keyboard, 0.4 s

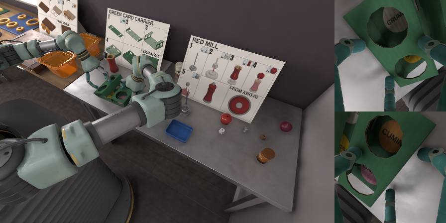R -193 651 601, -37 91 18, 82 42 -40, 91, tips 0 -55 147, 46 26 147, -46 27 147. L -356 642 680, 37 91 -19, 82 -41 -40, 84, tips 0 54 147, 41 -25 146, -41 -25 146. Base. Camera 682, 0 81 59, 100 0 0

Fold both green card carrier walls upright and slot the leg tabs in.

R> r5 x1 thumb 0 1 -1 L> x1
